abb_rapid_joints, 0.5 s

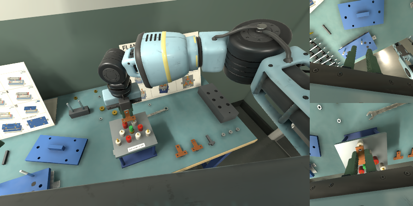R joints 107 2 -104 82 96 -77 66, 442 54 177, 0 0 -100, 22 -98 0, 17. L joints 128 83 -112 125 94 -90 10, 339 398 251, 0 0 -100, -53 -85 0, 25. Torso joints 495. Base. Head -7 50. Camera 120 -9 614, 63 -8 -77, -12 -99 0
T_ROB_R: MoveAbsJ [107.3,1.8,-104.4,82.2,96.3,-76.6,66.3], vmax, fine, tool0;
T_ROB_R: g_MoveTo 16.8;
T_ROB_L: MoveAbsJ [127.7,83.3,-111.7,125.3,93.9,-90.4,9.5], vmax, fine, tool0;
T_ROB_L: g_MoveTo 24.8;
Set_torso [494.5];
Set_base [0.0,0.0,0.0];
Set_head [-7.0,50.3];

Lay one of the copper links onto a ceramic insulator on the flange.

T_ROB_R: MoveAbsJ [106.6,1.7,-104.7,82.0,95.9,-76.3,66.0], vmax, fine, tool0;
T_ROB_R: g_MoveTo 0.0;
